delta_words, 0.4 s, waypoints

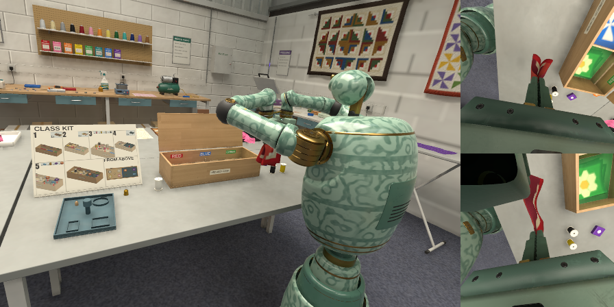R 290 310 1248, -5 100 -2, -51 0 86, 2. L 207 309 1196, 14 99 9, -51 0 86, 2. Base. Camera 1368, 3 31 95, 99 -10 0

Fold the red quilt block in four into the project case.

R right 0 tipaway 0 close 2 L right 0 tipaway 0 close 2 B500499500
